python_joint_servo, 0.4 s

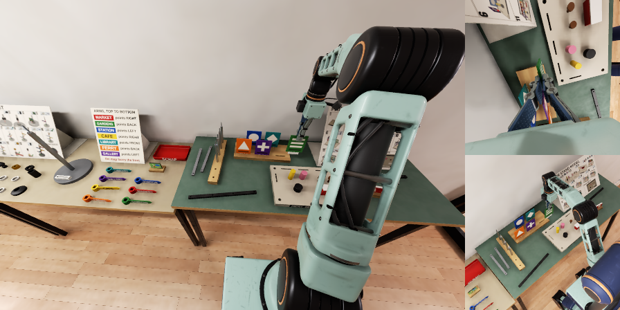R joints 14 30 0 80 0 69 -102, 567 -128 176, 0 0 -100, -100 3 0, 4. Torso joints 280. Base. Camera 1 140 618, 70 4 -72, 6 -100 0
arm.servo_j([0.236, 0.530, 0.001, 1.404, 0.002, 1.203, -1.776])
arm.gripper.move(0.004)
torso.move(0.280)
base.move(0.000, 0.000, 0.000)

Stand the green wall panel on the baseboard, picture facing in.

arm.servo_j([0.380, 0.487, -0.062, 1.475, 0.034, 1.182, -2.001])
arm.gripper.move(0.000)
